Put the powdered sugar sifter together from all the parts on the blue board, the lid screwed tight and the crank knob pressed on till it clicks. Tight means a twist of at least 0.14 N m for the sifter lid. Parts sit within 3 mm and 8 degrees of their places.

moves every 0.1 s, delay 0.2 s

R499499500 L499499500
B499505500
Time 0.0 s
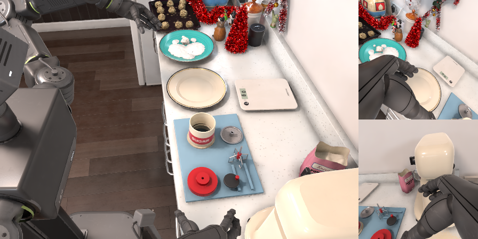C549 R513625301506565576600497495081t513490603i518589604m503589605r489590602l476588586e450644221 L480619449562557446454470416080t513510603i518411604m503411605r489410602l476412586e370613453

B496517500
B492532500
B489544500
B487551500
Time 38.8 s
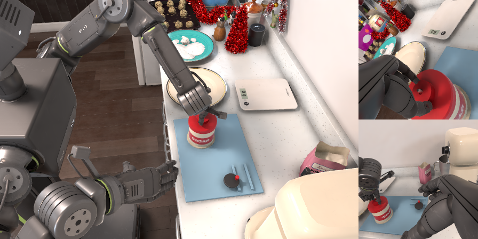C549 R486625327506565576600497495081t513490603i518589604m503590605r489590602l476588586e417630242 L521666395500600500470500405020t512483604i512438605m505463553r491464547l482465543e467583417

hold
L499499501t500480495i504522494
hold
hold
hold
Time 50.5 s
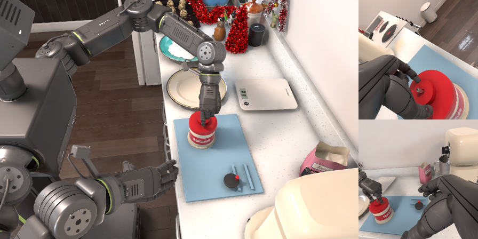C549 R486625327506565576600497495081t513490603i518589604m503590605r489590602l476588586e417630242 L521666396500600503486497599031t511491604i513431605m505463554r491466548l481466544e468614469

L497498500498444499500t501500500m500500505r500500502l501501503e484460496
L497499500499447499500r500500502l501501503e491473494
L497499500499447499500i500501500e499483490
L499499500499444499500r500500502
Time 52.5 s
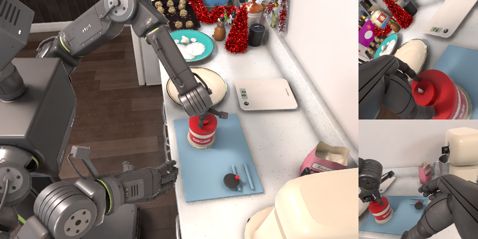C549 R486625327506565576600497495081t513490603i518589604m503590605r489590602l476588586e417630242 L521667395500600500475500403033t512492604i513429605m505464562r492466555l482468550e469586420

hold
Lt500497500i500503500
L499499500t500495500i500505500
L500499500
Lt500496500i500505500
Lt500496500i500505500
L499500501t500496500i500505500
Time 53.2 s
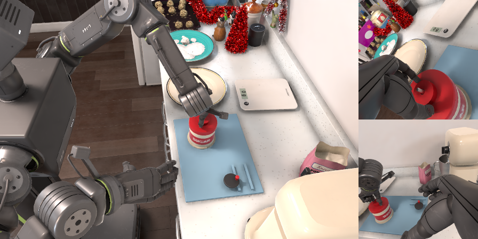C549 R486625327506565576600497495081t513490603i518589604m503590605r489590602l476588586e417630242 L521667395500600500475500403027t512488604i513433605m505464562r492466555l482468550e470586420

Lt500501500i500503500
L499502501t501492499i501509498l500500499
L499504501500501500500t502482496i503518495m500500497r500500498l500500498
L499506501500506500500t502474493i503525492l501500498
L499507501500514500500r500500498l501499498
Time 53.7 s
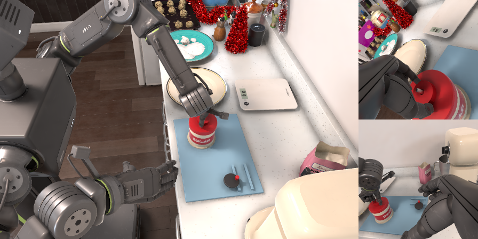C549 R486625327506565576600497495081t513490603i518589604m503590605r489590602l476588586e417630242 L521667395500600500475500403023t512486604i513438605m505464562r492466555l482468550e470586420

L499506501500529500500t502475493i503525492m500500497r500500498l501499498
L499506501499542500500r500500498
L500505501499553501500m500500497r500500498l500500498
L500505501500559501500
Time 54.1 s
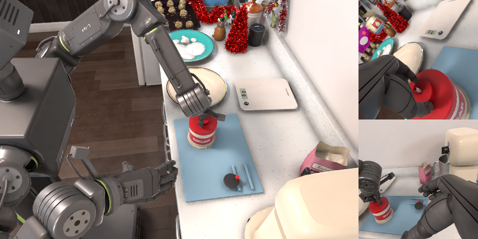C549 R486625327506565576600497495081t513490603i518589604m503590605r489590602l476588586e417630242 L521668395500600500458500409020t513484604i512439605m506463558r492466552l483467547e468584424

L499504501500563501500m500500497r500500498l500500498
L499504500500564500500
L498504500500565500500i504524493r500500498l500499498
L498505500500564500500
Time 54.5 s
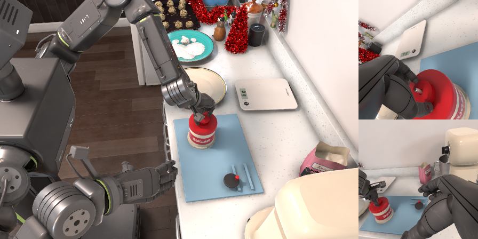C549 R486625327506565576600497495081t513490603i518589604m503590605r489590602l476588586e417630242 L522668395500600500413500450021t512485604i512439605m506463555r492466550l482467545e465582438

L498505501500563501500m500499499r500499498
L498504501500560501500
L498505501499556500500
L498505501499552500500
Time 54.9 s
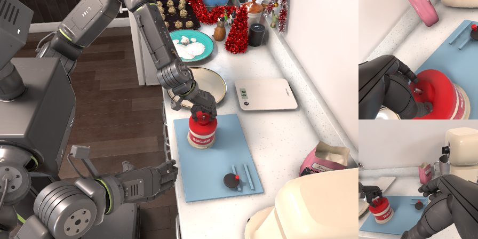C549 R486625327506565576600497495081t513490603i518589604m503590605r489590602l476588586e417630242 L522668395499600501401499516021t512484604i512439605m506463553r492466548l482466543e462587455

L498505501499550500500
L499505501499549500500
L499505501500552500500
L499505501500555500500
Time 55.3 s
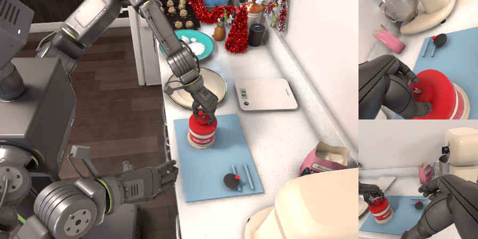C549 R486625327506565576600497495081t513490603i518589604m503590605r489590602l476588586e417630242 L522668395500600501425499566021t511484604i512439605m506462553r492465548l482466543e462597466

L499505501500559501500
L498506501499561501500
L498506501499562501500
L497506501499560501500t498475493r500499499l500499499
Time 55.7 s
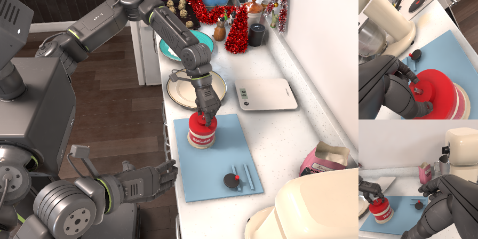C549 R486625327506565576600497495081t513490603i518589604m503590605r489590602l476588586e417630242 L522668395500600502473498596021t514485604i512439605m506462553r492465548l482466543e468614469

L497506501499550501500
L496505501499538501500t494475493
L496505502500524501500
Lt498476493
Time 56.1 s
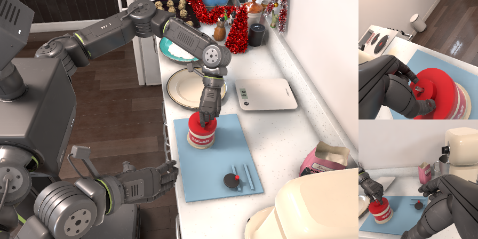C549 R486625327506565576600497495081t513490603i518589604m503590605r489590602l476588586e417630242 L522668394501600500532500595020t517483604i512439605m506462553r492464547l482465542e475622461

L497505503
hold
hold
hold
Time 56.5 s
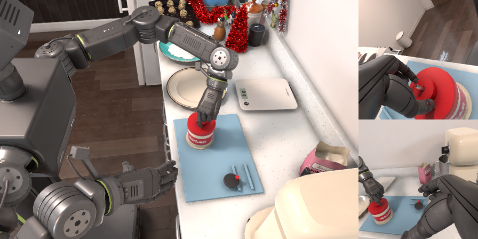C549 R486625327506565576600497495081t513490603i518589604m503590605r489590602l476588586e417630242 L522668394500600499545501589019t517482604i512438605m506462553r492464547l482465542e476623458

L498502503t499488498i502513498e501495497
L498499503501500500500t499500500i500501500e500493498
L498496503501493500500t500501500i500499500e496491504
L498494503501483500500t500502500i500499500e492492512
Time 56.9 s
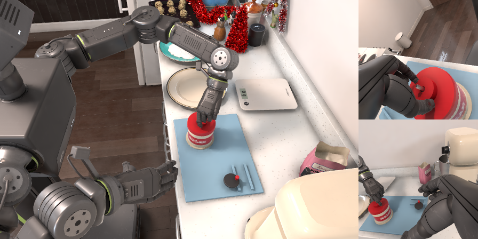C549 R486625327506565576600497495081t513490603i518589604m503590605r489590602l476588586e417631242 L522668394500600500545500589021t517483604i511437605m506462553r492464547l482465542e476622458

L498495504501468500500t500502500i500499500e484489523
L497497503500456500500t500503500i500499500e479486529
L496500501500455500500t499508500i501493500m500501503r500500502l500501503
L494502499499462500500t497507500i501493500m500501506r500501503
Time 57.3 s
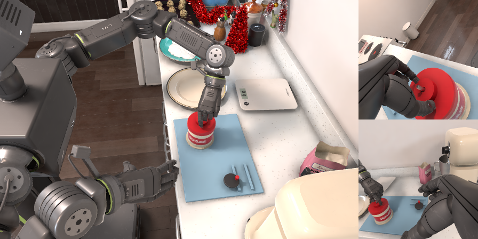C549 R486625327506565576600497495081t513490603i518589604m503590605r489590602l476588586e417631242 L521667395500600501526499596024t517485604i511434605m506462553r492464547l482465542e474620461

L495502498499476500500i501495500m500501507r500502506l500502505
Lt497502500i501500500m500500505r500501505l500501502
Lm500500504r500500503l500500501
Li500502500r500500502l501500501
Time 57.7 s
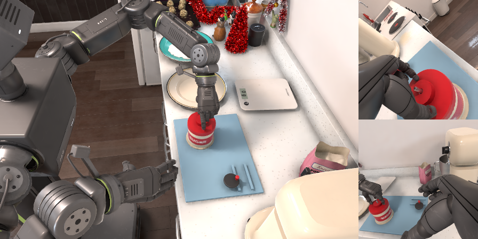C549 R486625327506565576600497495081t513490603i518589604m503590605r489590602l476588586e417630242 L520667395499600501487499599034t514492604i512427605m506464560r492466552l482467547e467615469

Lr500500502
hold
Lt499497500i500502500l500500503
L499499501499500499500t499495500i500505500r500500501
L500499500t500495500
Lt500496500i500505500
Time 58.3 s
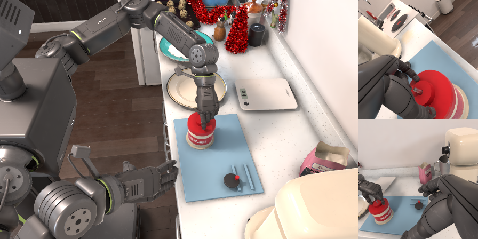C549 R486625327506565576600497495081t513490603i518589604m503590605r489590602l476588586e417630242 L520667395499600501486499599032t513491604i513430605m506464562r492466555l482467549e467615469

Lt500496500i500505500
Lt500496500i500505500
L499500501t500496500i500505500
L499501501t500496499i500506499l500500499
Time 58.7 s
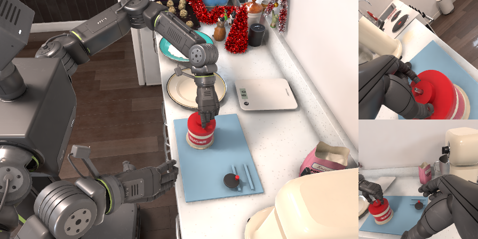C549 R486625327506565576600497495081t513490603i518589604m503590605r489590602l476588586e417630242 L520667394500600500486500599023t513486605i512436606m506464562r492466556l482467550e467615470

L499504501t501486498i502515497m500500498r500500498l500500498
L499507501t502477494i503523493m500500497
L499509501500501500500t502475493i503525492r500500497l501500498
L499510501500507500500t503474493i504525492m500500497l501500498
L499509501501517500500i504525492m500500497r500500498
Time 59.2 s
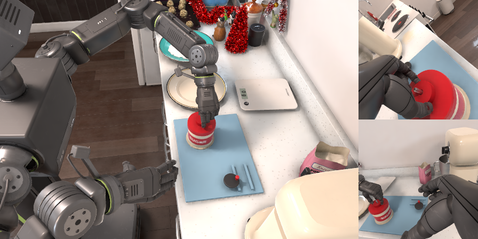C549 R486625327506565576600497495081t513490603i518589604m503590605r489590602l476588586e417630242 L520668394500600500486501599021t512485604i512439605m506464560r492466554l482467549e467616470

L499509501501532500500r500500498l500500498
L498508501501544501500m500500497r500500498l500500498
L498508501500545501500
L497508501500539501500m500500497r500500498l500500498
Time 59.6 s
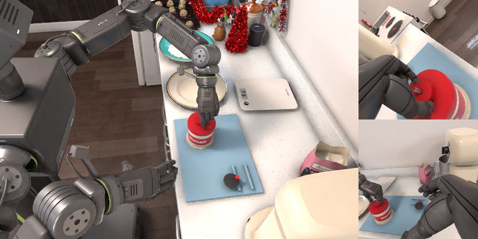C549 R486625327506565576600497495081t513490603i518589604m503590605r489590602l476588586e417630242 L521668394501600500500500600020t515484604i512439605m506464557r492466552l483467547e469618468

L496508502500526501500
L496508502
Lm500499499r499499498l500499499
hold
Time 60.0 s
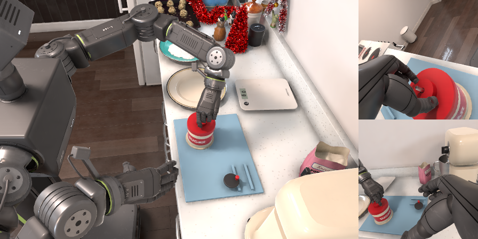C549 R486625327506565576600497495081t513490603i518589604m503590605r489590602l476588586e417630242 L521668394500600499541501591018t524482604i512439605m506464554r492466549l482467544e475623460

hold
hold
L499500501500500500500
hold
hold
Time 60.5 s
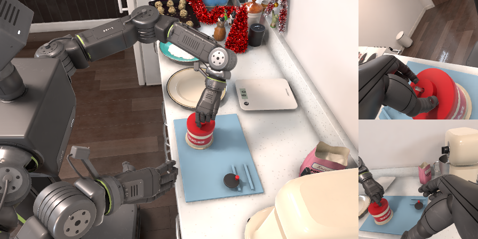C549 R486625327506565576600497495081t513490603i518589604m503590605r489590602l476588586e417630242 L521668394500600499544501590019t524482604i512439605m506463553r491465548l482466543e475623459

hold
L499500501500500500500
hold
Lt495476493r500499499l500499499
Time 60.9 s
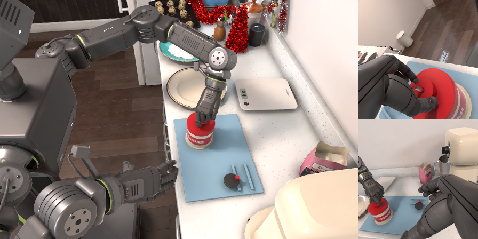C549 R486625327506565576600497495081t513490603i518589604m503590605r489590602l476588586e417630242 L521668394500600499543501590019t522483604i512439605m506463553r491465548l482466543e475623459

hold
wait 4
L498504501500496500500t496481495i503520494r500499500
L498507502500489500500t498492499i501508499
L498508502500483500500t500501500i500499500r500501500
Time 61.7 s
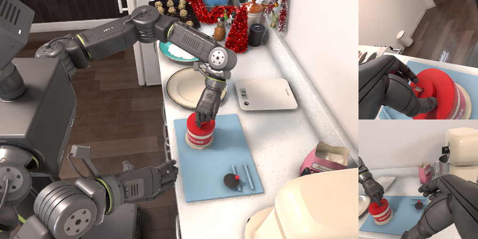C549 R486625327506565576600497495081t513490603i518589604m503590605r489590602l476588586e417630242 L521668394500600499543501590019t522483604i512439605m506463553r491465547l482465542e475623460

L498507502500480500500t501501500r500501500
L499506502500482500500t502501500i500498500
L500504501500485500500t503502500i499497500
L500500501500490500500t503505500i499494500m500500501r500500501l500500501
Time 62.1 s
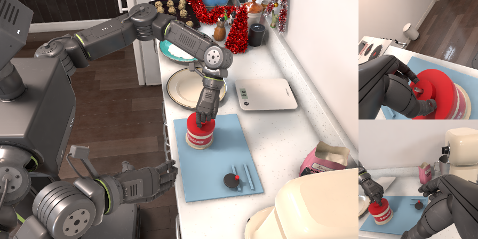C549 R485625327506565576600497495081t513490603i518589604m503590605r489590602l476588586e417630242 L520668394500600500530500595022t519485604i512438605m506463553r492465547l482465542e473622463

L500494501500493500500t500509500i499489500m500501505l500501503
L499486498500495498500t497510500i500489500m500500505r500501505l501503503e497490502
L499478493500495496500t495507500m500500505r500501504l500501503e497484500
L500475482501492490500t496501500i501500500m500500505r500501506l501502503
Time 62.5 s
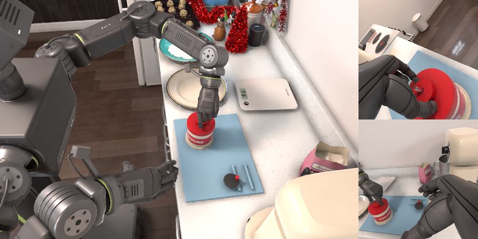C549 R486625327506565576600497495081t513490603i518589604m503590605r489590602l476588586e417630242 L521668394500600500517500598028t519489604i512433605m506463554r492465548l481465544e472622465

L502479469502488484500t497498500i501503500
L506491454504483476500r500500503l501501502
L509503440505479470500m500500501e507461467
L511516431504477467500r500500501l500500501
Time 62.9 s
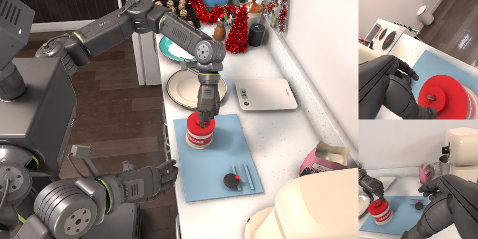C549 R486625327506565576600497495081t513490603i518589604m503590605r489590602l476588586e417630242 L522661388511599502507497600035t514494604i513428605m506463561r492466554l482468548e471614464

L511525427504478466500
L511533428503480467500l500500501
L512537432502482468500
L513537442501485472500l500499501
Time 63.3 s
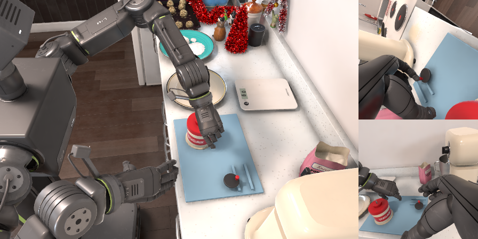C549 R486625327506565576600497495081t513490603i518589604m503590605r489590602l476588586e417630242 L526665371538592514483492598034t513493604i513429605m506463562r492466555l482468549e474604452

L513535453500487476500e522544444
L511528468499491483500e516543462
L507520480499495489500e511538478
L504512490
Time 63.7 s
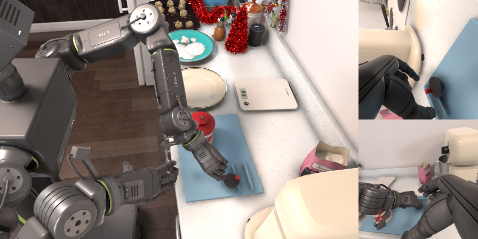C549 R486625327506565576600497495081t513490603i518589604m503590605r489590602l476588586e417631242 L532677352560575527462497593034t513493604i513429605m506463562r492466555l482467550e482612427

L501506497500499497500
hold
hold
hold
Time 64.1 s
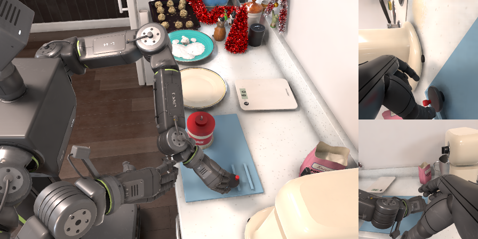C549 R486625327506565576600497495081t513490603i518589604m503590605r489590602l476588586e417630242 L534681348564571529459500591034t513493604i513429605m506463562r492466555l482467550e484618424

L502502502t500502500i500498500
L505504504t500503500i500497500
L510508507
L514512508
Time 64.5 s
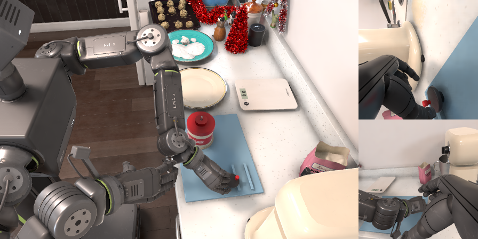C549 R486625327506565576600497495081t513490603i518589604m503590605r489590602l476588586e417630242 L534682348564571529459500591036t513494604i513427605m506463562r492466555l482467550e484618424

L515514509
L513514508
L510511506
L506507505
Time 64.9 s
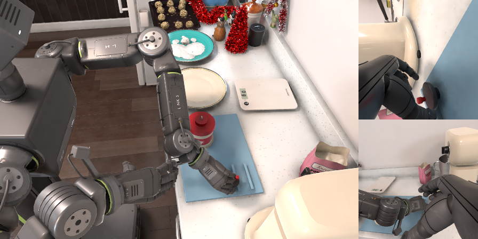C549 R486625327506565576600497495081t513490603i518589604m503590605r489590602l476588586e417630242 L539686350564571529459500591038t513495604i513426605m506463562r492466555l482467550e484622425

L503504503
hold
hold
hold
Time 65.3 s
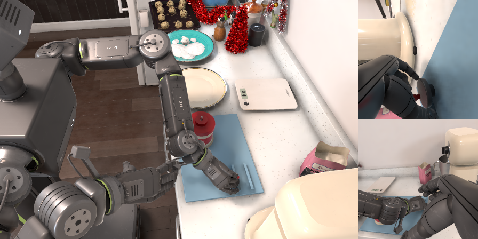C549 R486625327506565576600497495081t513490603i518589604m503590605r489590602l476588586e417630242 L541688351564571529459500591038t513495604i513426605m506463562r492466555l482467550e484623425

hold
Lt500494500i500507500
L500500502
L500500502499500501500t500494500i500507500
Lt500496500i500505500
Lt500499500i500502500
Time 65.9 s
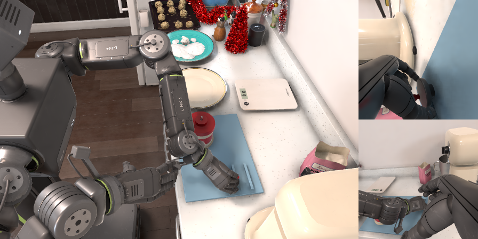C549 R486625327506565576600497495081t513490603i518589604m503590605r489590602l476588586e417630242 L541688351564571529459500591030t513491604i513432605m506463562r492466555l482467550e484623425

L499499501500499500500t500494500i500507500m500500499r500500499l500500499
Lt501488499i501512499m500500497r500500497l500500498
L499499501t501484498i501515498l501500498
Lm500500497l501500498
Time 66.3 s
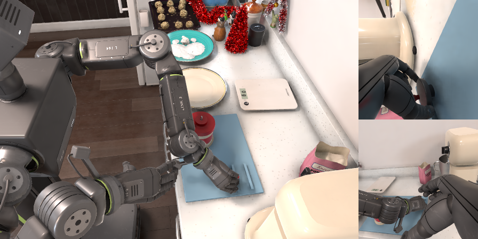C549 R486625327506565576600497495081t513490603i518589604m503590605r489590602l476588586e417630242 L541688351564572529459500591029t513490604i513433605m506463561r492466555l482467550e484624425

Lt501484498i502516498m500500497r500500498l501499498
L499496501r500500498
L498491502m500500497r500500498l500500498
L497480505500499500500e498485503
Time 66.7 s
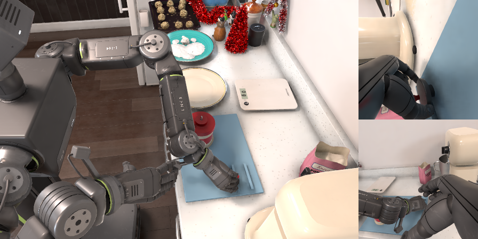C549 R486625327506565576600497495081t513490603i518589604m503590605r489590602l476588586e417630242 L541688351564571529458500591027t513489604i513434605m506463558r492466552l483467547e484624425

L494469510500498500500i501516497m500500498r500500498l500500498e496477509
L490457520500496500500e493468516
L485450529500493500500m500499498r500499498l500499498e489463526
L479448540500491500500e485461534
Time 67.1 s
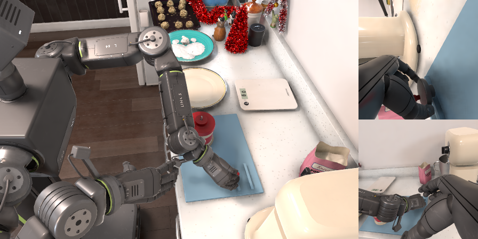C549 R486625327506565576600497495081t513490603i518589604m503590605r489590602l476588586e417630242 L540682353563571530457500590027t513489604i513434606m506463555r492467550l482466545e483617428

L474451549500489500500e482464540
L470457556500488500500e478466545
L468463560500487500500r499499499l500499499e475471547
L467470561501487500500e474476546
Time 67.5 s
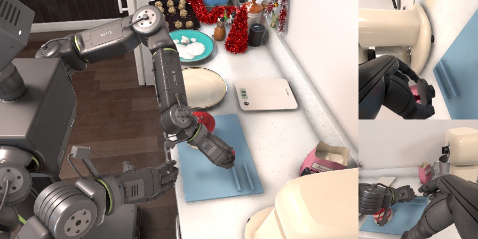C549 R486625327506565576600497495081t513490603i518589604m503590605r489590602l476588586e417630242 L535668363561571534451501587028t513489604i513434605m506462553r492466548l482466543e480608436

L468477560501487501500e473482545
L472485553501489501500e476489539
L477493544500491501500e480494532
L483498532501493500500e487499522
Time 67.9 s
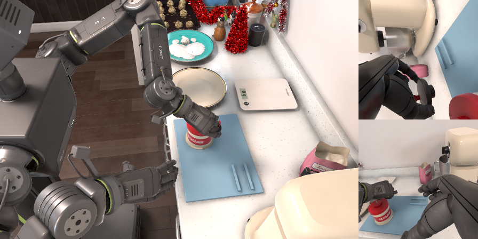C549 R486625327506565576600497495081t513490603i518589604m503590605r489590602l476588586e417630242 L526658381557571541440501580028t513489604i513434605m506462553r491465547l482465543e472600451

L489502521e492501514
hold
hold
L498500502500499501500
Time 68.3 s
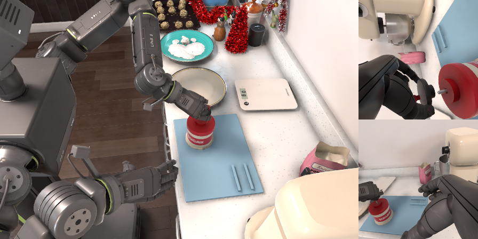C549 R486625327506565576600497495081t513490603i518589604m503590605r489590602l476588586e417631242 L520657393553571546434501575028t513489604i513434605m506462553r491465547l482465543e467599461

hold
hold
hold
hold
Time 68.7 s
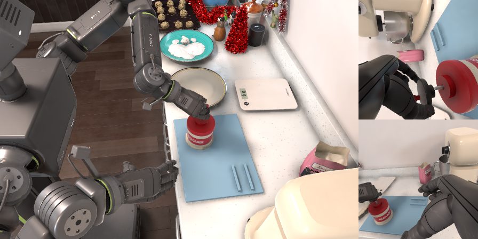C549 R486625327506565576600497495081t513490603i518589604m503590605r489590602l476588586e417631242 L519657394552571547433500574028t513489604i513434605m506462553r491465547l482465543e467599461

L499500500
L499501500
L499503500
L499505500
L499506500
L499507501
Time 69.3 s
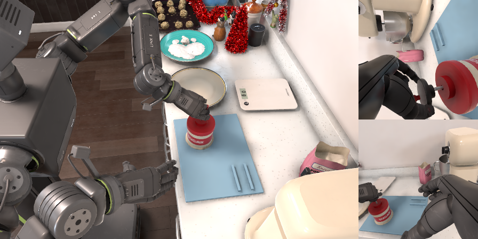C549 R486625327506565576600497495081t513490603i518589604m503590605r489590602l476588586e417631242 L519658394552572547433500574028t513489604i513434605m506462553r491465547l482465543e467600460

L499508501
L499508501
L499508501
L499507501
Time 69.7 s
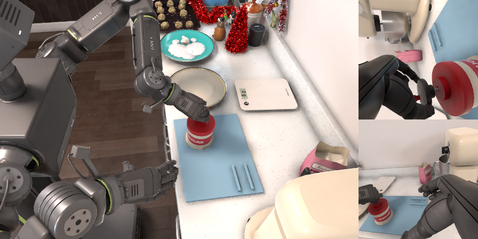C549 R486625327506565576600497495081t513490603i518589604m503590605r489590602l476588586e417631242 L519660394552571547433500574028t513489604i513434605m506462553r491465547l482465543e468601460

L499506501
hold
L499503501
hold
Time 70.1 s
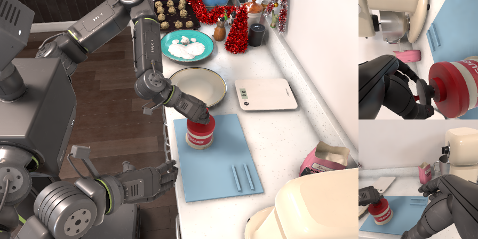C549 R486625327506565576600497495081t513490603i518589604m503590605r489590602l476588586e417631242 L519662394552571547433500574028t512489604i512434605m506462553r491465547l482465543e469602460

hold
L499500501
L499498501
L499494501t503484498r500499500
L499491502
L499490502
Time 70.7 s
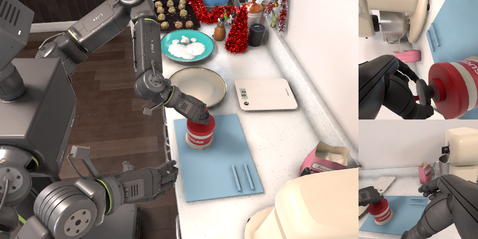C549 R486625327506565576600497495081t513490603i518589604m503590605r489590602l476588586e418631242 L519662393552571547433500574028t512489604i512434605m506462553r491465547l482465543e469602460

L499490501
hold
hold
hold
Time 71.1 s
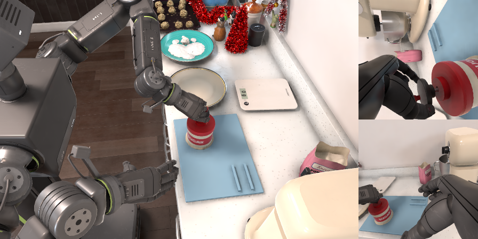C549 R486625327506565576600497495081t513490603i518589604m503590605r489590602l476588586e417631242 L519659394552572547433500574028t514489605i513434605m506462553r491464547l482465542e468601460

hold
hold
L497501501500500499500
L497504500t499484498
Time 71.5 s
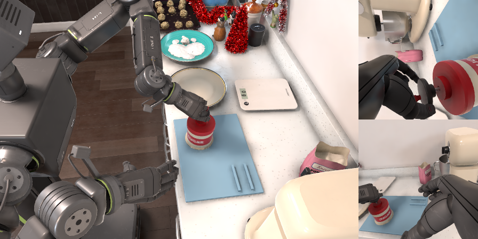C549 R486625327506565576600497495081t513490603i518589604m503590605r489590602l476588586e417631242 L520659394552572547433500574028t514489605i513434605m506462553r491464547l482465542e468601460

L497507500
L498508500e503502497
L499507501
hold
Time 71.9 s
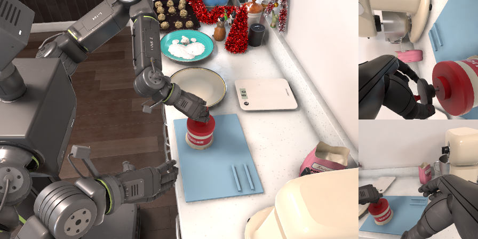C549 R486625327506565576600497495081t513490603i518589604m503590605r489590602l476588586e417631242 L519660393552571547433500574028t513489605i513434605m506462553r491464547l482465542e468602460

hold
hold
L498499501t500488498i501512498
L499498501t500496500i500504500
L498497500t500501500i500499500
